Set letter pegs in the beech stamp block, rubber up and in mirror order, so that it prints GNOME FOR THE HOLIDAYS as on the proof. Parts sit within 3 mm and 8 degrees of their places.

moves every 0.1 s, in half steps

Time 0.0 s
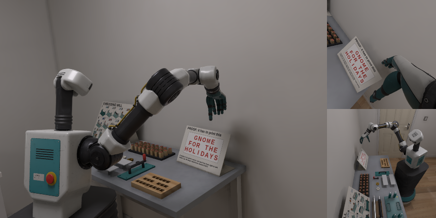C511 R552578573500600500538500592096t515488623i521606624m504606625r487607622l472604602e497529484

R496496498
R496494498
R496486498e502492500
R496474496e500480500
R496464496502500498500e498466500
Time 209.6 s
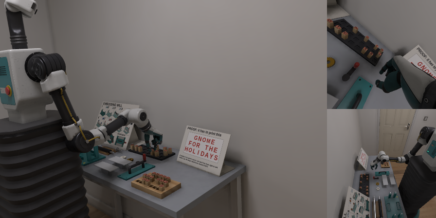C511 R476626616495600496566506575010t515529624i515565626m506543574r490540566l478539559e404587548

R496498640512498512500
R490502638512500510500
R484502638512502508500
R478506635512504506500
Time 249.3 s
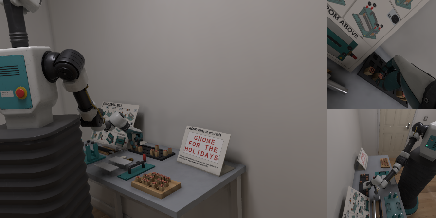C511 R447640672513598487570500571004t515533624i516560626m506543572r490540564l479540557e408571584

R498484500t502518494m501500497r500500497
R498470500m500500497r500500497l500500498
R496454498t502517494m500500497r500500497l500500498
R498446494500500502500
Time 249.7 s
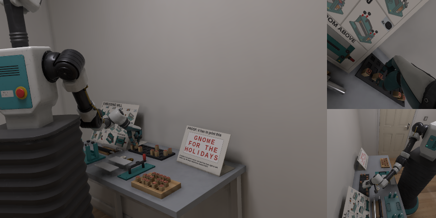C511 R447635672513598488570500571004t515533624i517560625m506544569r490540561l479540555e407572583

R507448480500498504500m500500497r500500497l500501498
R519456461502496506500
R534466429502496508500m500500497r500501498l500501498
R543472407504496510500
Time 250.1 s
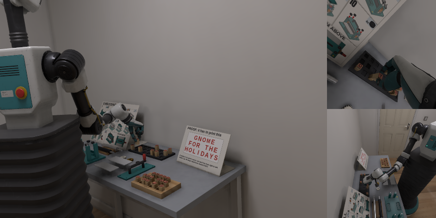C511 R452627663508599489568502573004t515533624i517560625m507544565r490541558l478541552e408577575

R548474385504496512500m500501498r500501499l500501498
R548478373504494512500
R544482363m500501498r499501499
R538484359500496506500
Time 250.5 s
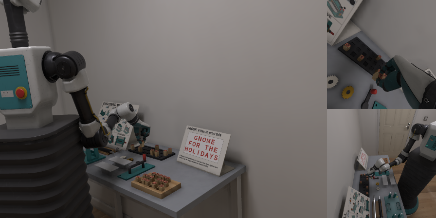C511 R461623638502600492566505575005t515533624i517560625m507545563r490541557l478542551e417586552

R527488357500500502500
R519490355r500502499
R509496352500504496500
R503498354498504492500
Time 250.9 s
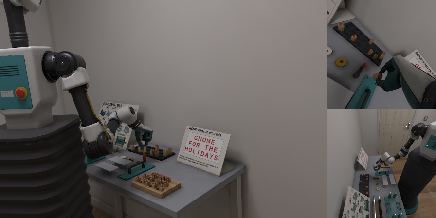C511 R464622610503600492567503575005t515533624i517560625m507545562r490543556l478542551e428586522

R495502356498504492500
R490502358496506490500
R488504358496506490500
R488508358496504490500
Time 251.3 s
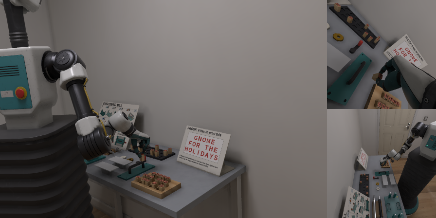C511 R463623581510599491569500572005t515533624i517560625m507545562r490543556l478542551e432575492

R492512360496502494500
R494516364496502496500
R498518386496502498500t503517495
R499522416
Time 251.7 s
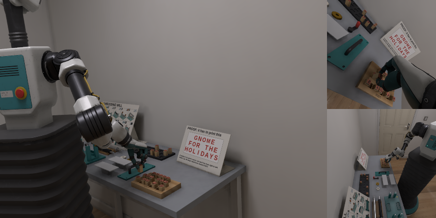C511 R463626556512599489570499571005t515533624i517560625m507545562r490543556l478542551e440551470

R500524452
R499524480498500500500
R498518498
R498508504498500500500
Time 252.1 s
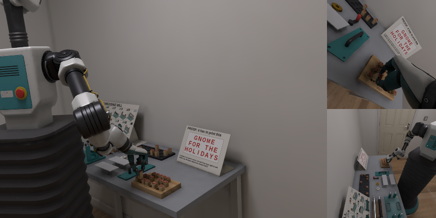C511 R463630552512599488570500571005t516533624i517560625m507545562r490543556l478542551e439548468

hold
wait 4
R498498504
R498498506
R498498506
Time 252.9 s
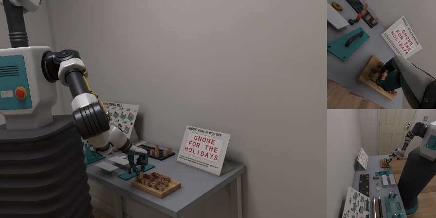C511 R463631552512598488570500571005t516533624i517560625m507545562r490543556l478542551e439549468

hold
hold
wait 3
R498506500
R498512500
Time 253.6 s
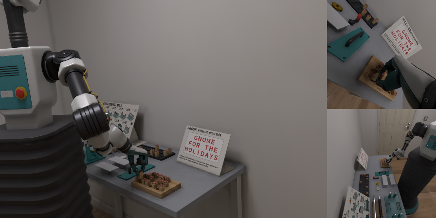C511 R463631552512598488570500571005t516533624i517560625m507545562r490543556l478542551e438549468

R496518500t503518494
R496516502
R498512502
R502508502
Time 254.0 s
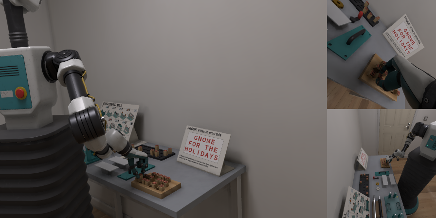C511 R463635552512598488570500571005t516533624i517560625m507545562r490543556l478542551e435552468

R504506502
R504506502
hold
hold
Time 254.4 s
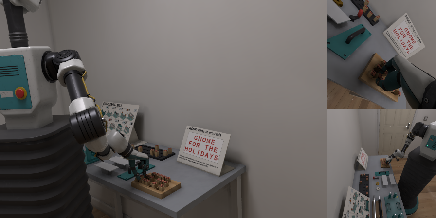C511 R464636552512598488570500571005t516533624i517560625m507545562r490543556l478542551e435552469

R498498502
hold
hold
R498506502
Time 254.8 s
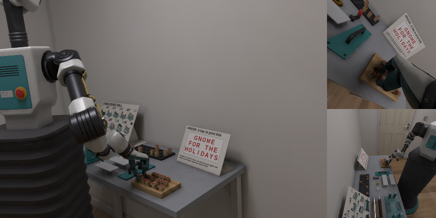C511 R464636552512598488570500571005t516533624i517560625m507545562r490543556l478542551e435552469

R496512502
R496514502
R496510502t502514496i501488496
Rt500505499i500496499
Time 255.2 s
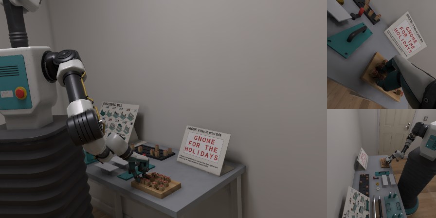C511 R463638552512598488570500571005t516533624i517560625m507545562r490543556l478542551e433555469

Rt500499500i500501500
Rt500497500i500503500
R500500502t500495500i500504500
Rt500495500i500505500m500499505r500498504l500498504
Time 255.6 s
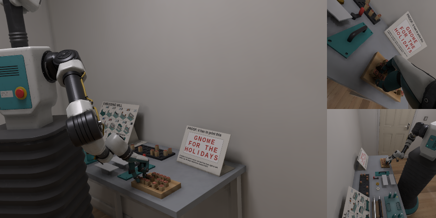C511 R463639552512598488570500571010t516530625i516563626m507545562r490543556l478542551e432555469

Rt499497500i499505500m500499506r500499503l500499503
Rm500499505r500498506l501498505
Ri498506500r500499504l500499502
R498490504m500500502r500500504l500500502
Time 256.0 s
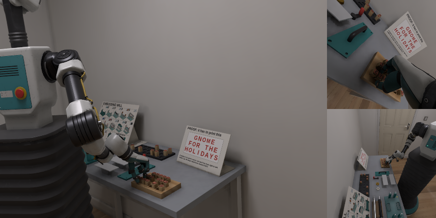C511 R463639552512598488570500571013t515527625i516565625m507543568r490541562l478540556e432555469

R498480504m500500502r500500502l500500502
R500470502i499505501m500500502r500500502
R500468504t500502500i500499501m499500505r500499503l501499503
R495468522t500506499i501496500m499500504r500499502
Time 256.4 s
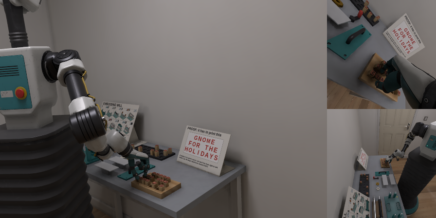C511 R463635552512598488570500571015t515527625i514570625m507543570r490541564l478540557e436551468

R493472544502500500500t500502500i501495500
R491474582504500502500t500506499i501493499
R493476610506498504500t500499500i500499500
R496478632506498508500i499500500
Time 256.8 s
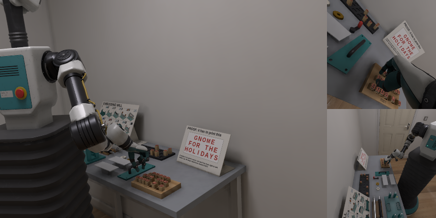C511 R462630565511599490570499572007t515532624i516563625m506543574r490540566l479539559e433561475

R498482638506496510500i499501500
R500484640506494512500
R502488638506494512500
R502490640508494514500
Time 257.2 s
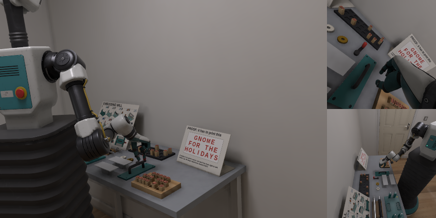C511 R462627589504600494568502574010t515529624i515564625m506543574r490540566l479539559e430579498

R498492640506494514500
R494494640506494512500
R488496640504494510500
R482498639504496508500
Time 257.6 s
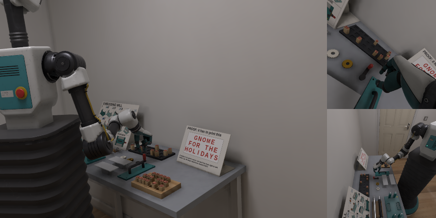C511 R462627616496600497565505576010t515529624i515564625m506543574r490540566l479539559e426587525

R474500639504498506500
R466502635504502502500
R458504633
R450504630502506496500
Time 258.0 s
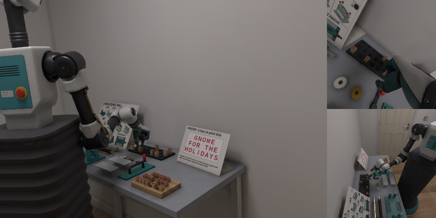C511 R455628646492600499564506577010t515529624i515564625m506543574r490540566l479539559e417586552

R446506626502508492500
R440510620502508490500
R443514608502508490500
R451516587502508490500
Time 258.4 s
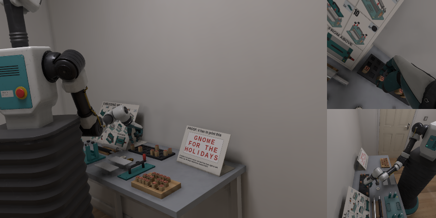C511 R445630670496600499568503574010t515529624i515564625m506543574r490540566l479539559e408577575

R466520557502508492500
R481520527
R492516508
R498506498
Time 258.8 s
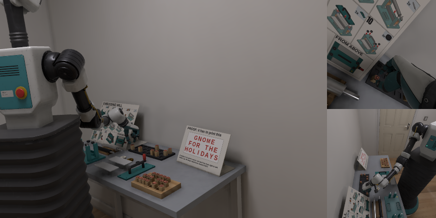C511 R440634678500600500570500571010t515529624i515564625m506543574r490540566l479539559e406572583

R498502496500500500500
hold
hold
hold
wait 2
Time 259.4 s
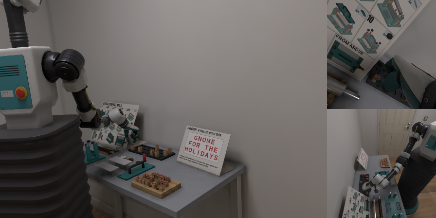C511 R440635678500600500570500571010t515529624i515564625m506543574r490540566l479539559e406572583

R498496494
hold
R498496494
hold
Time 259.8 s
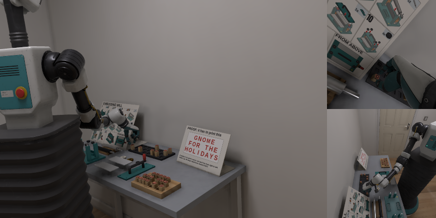C511 R440635677500600500570500571010t515529624i515564625m506543574r490540566l479539559e406572583

hold
R498496500
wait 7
R498506500
R498514502
R500520502
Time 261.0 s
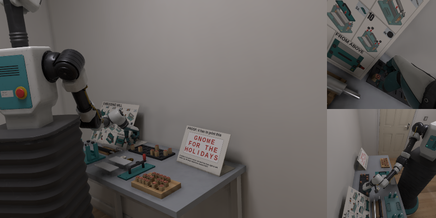C511 R440636678500600500570500571010t515529624i515564625m506543574r490540566l479539559e406572583

R500518500
R498512498
R498504500t500505500i501495500
R498500500
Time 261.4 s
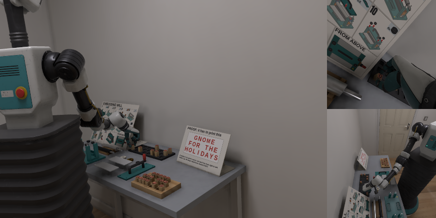C511 R440639678500600500570500571008t515530624i515564625m506543574r490540566l479539559e407571585

Ri501495500
Rt500503499i500496499
Rt501510497i501490497m500500498r500500498l500500498
Rt502516494i502485494m501500497r500500497
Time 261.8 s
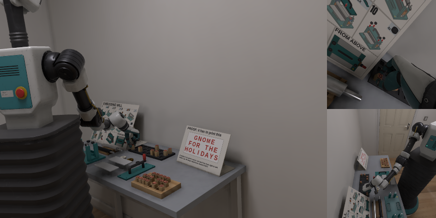C511 R440640678500600500570500571006t515532624i516561626m506543574r490540566l479539559e407570585

R498494498t502517494i503484494m501500497r500500497l501500497
R498484498t502517495i503483494m500500497r500500497
R498472498m500500497r500500497l501501498
R496456498m500500497r500500497l500501498
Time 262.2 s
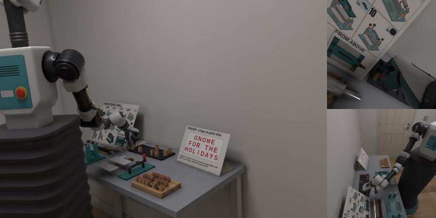C511 R441637678500600500570500571004t515533624i517561625m506544569r490540562l479539556e406571584

R498446496m500500497r500500497l500500498
R509448482500498500500m500500497l500500498
R521458463498496502500m500500497r500501497l500501498
R540464431498492504500
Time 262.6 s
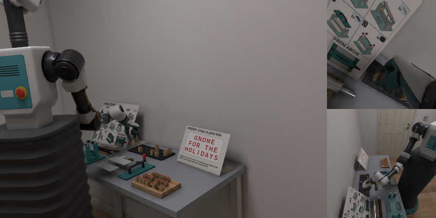C511 R442629676500600500570500572004t515533624i517561626m507544566r490540559l479540553e406574580

R555466406498490504500m500501498l500501498
R562470386498488504500
R564472378498488504500m500501498r499501499l500501499
R560474374500486502500
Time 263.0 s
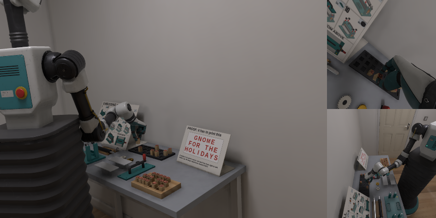C511 R452624658497600499565503576004t515533624i517561626m507545564r490541557l478541551e414584561

R556476370502486500500
R548478367502486498500r500502499
R544480365502486498500
R540482369500486496500
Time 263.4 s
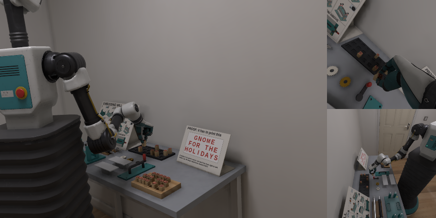C511 R464619630498600500556501583005t515533624i517561626m507545562r490543556l478542551e430586533

R534484375500486496500
R523488405500490498500
R514490436498492498500
R505494472
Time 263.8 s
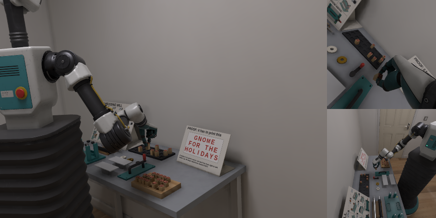C511 R470617610500600501550500587005t515533624i517561626m507545562r490543556l478542551e449574508

hold
hold
hold
hold
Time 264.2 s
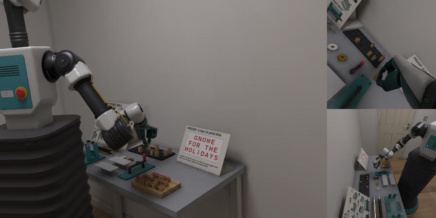C511 R470617609500600500549500587005t515533624i517561626m507545562r490543556l478542551e451572507

Rt503517494
hold
R498498504
hold
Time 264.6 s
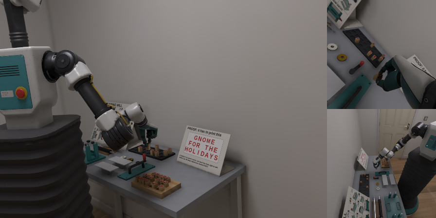C511 R470617609500600500549500587004t516534624i517561626m507545562r490543556l478542551e451573507

hold
hold
B500500497
B500500488
R498498502 B501499474
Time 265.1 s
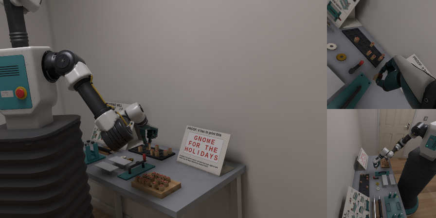C511 R471617607500600500550500586004t516534624i517561626m507545562r490543556l478542551e450573506

B502499459
B502499446
B502499437
B502498430
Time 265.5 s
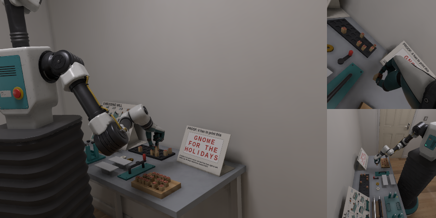C511 R481617591500600500563500578004t516534624i517561626m507545562r490543556l478542551e445573494

B502498426
B502498425
B502499428
B502499435
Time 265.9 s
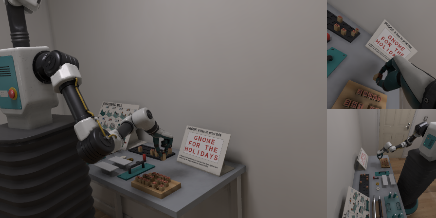C511 R491617565500600500578500563004t516534624i517561626m507545562r490543556l478542551e435573478

B502499444
B502499457
R500498502500500500500 B501499469
B500500485
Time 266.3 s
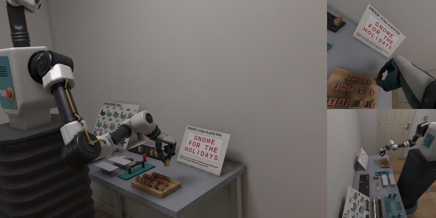C511 R494617548500600500586500551004t516534624i517561626m507545562r490543556l478542551e427573469

R500498502
hold
hold
hold
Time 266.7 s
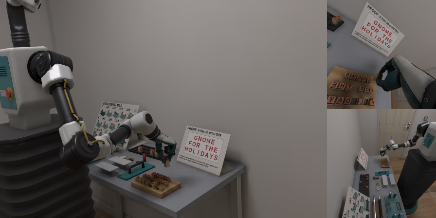C511 R494617547500600500586500551004t516534624i517561626m507545562r490543556l478542551e426573469

hold
R490504492500494500500
R479514475500486500500
R459530453500474500500
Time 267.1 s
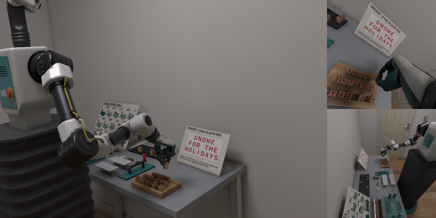C511 R492618545500600500584500554004t516534624i517561626m507545562r490543556l478542551e427570465

R448542436500466500500
R450546440500468500500
R465542457500478500500
R483534479500488500500
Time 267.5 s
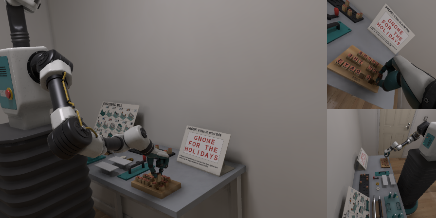C511 R483628533501600500571500570004t516534624i517561626m507545562r490543556l478542551e427556451

R492526496
R498514504
R500506504
hold
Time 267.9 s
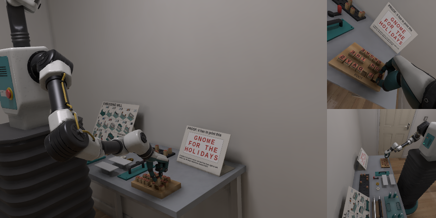C511 R483631533500600500570500571004t516534624i517561626m507545562r490543556l478542551e424558451

hold
hold
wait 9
R498504502
R498512500
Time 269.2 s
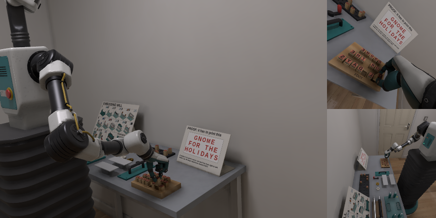C511 R483632533500600500570500571004t516534624i517561626m507545562r490543556l478542551e424559451

R498518500500500502500
R498516502
R500512504
R502508502
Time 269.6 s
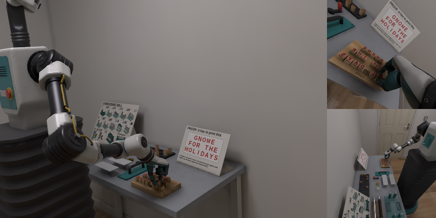C511 R483635533500600500570500571004t516534624i517561626m507545562r490543556l478542551e421562453

R502508502
R502506502
hold
hold
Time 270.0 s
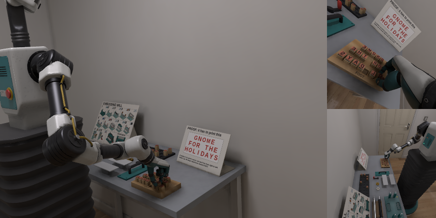C511 R483636532500600500570500571004t516534624i517561626m507545562r490543556l478542551e421563454

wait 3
R500506502
R500512502
R498514502
R498510502t502512496i501487495
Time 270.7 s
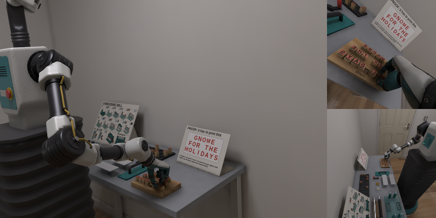C511 R483638532499600500570500571004t516534624i517561626m507545562r490543556l478542551e419564455

R498506502t500504499i500495499
Rt500499500i500501500
Rt500497500i501504500
Rt500495500i500505500
